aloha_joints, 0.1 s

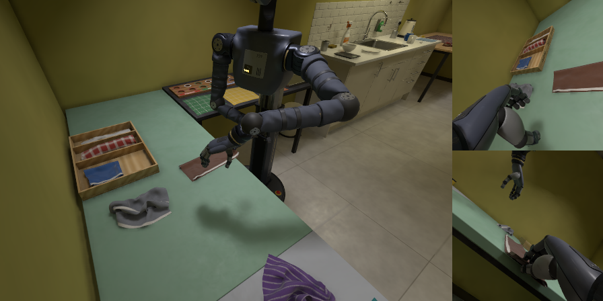R joints 7 6 -96 87 -74 -109 99, 299 15 9, 71 -24 -67, 65 -14 74, 0, tips 15 41 126, 21 58 126, 3 54 127, -12 48 121, -28 67 109. L joints 75 49 -85 93 93 -45 -26, 578 155 183, 9 -3 -100, -45 89 -6, 60, tips 15 -9 124, 21 -84 125, 4 -85 125, -12 -85 122, -27 -87 109. Torso joints 762. Base. Camera 1059 566 732, -63 -48 -61, -62 78 2
[1.314, 0.856, -1.483, 1.628, 1.630, -0.794, -0.460, 0.63, 0.015, -0.009, 0.124, 0.021, -0.084, 0.125, 0.004, -0.085, 0.125, -0.012, -0.085, 0.122, -0.027, -0.087, 0.109, 0.128, 0.103, -1.669, 1.516, -1.299, -1.909, 1.727, 0.00, 0.015, 0.041, 0.126, 0.021, 0.058, 0.126, 0.003, 0.054, 0.127, -0.012, 0.048, 0.121, -0.028, 0.067, 0.109, 0.762, 0.000, 0.000, 0.000]

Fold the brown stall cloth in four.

[1.314, 0.856, -1.483, 1.628, 1.630, -0.794, -0.460, 0.63, 0.015, -0.009, 0.124, 0.021, -0.084, 0.125, 0.004, -0.085, 0.125, -0.012, -0.085, 0.122, -0.028, -0.087, 0.109, 0.115, 0.106, -1.652, 1.522, -1.314, -1.895, 1.720, 0.00, 0.016, 0.054, 0.122, 0.020, 0.048, 0.124, 0.004, 0.046, 0.124, -0.012, 0.047, 0.121, -0.028, 0.052, 0.109, 0.762, 0.000, 0.000, 0.000]
